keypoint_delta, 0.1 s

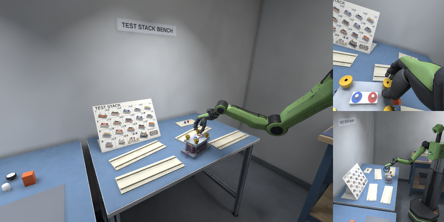R 215 445 909, -27 95 -12, -39 0 92, 36, tips 15 22 124, 24 72 126, 6 72 125, -10 40 65. Base. Camera 559, 0 32 95, 100 -1 0

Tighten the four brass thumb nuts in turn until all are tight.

R500487499501501504503500496t500500500i500500500m500500500r500500500
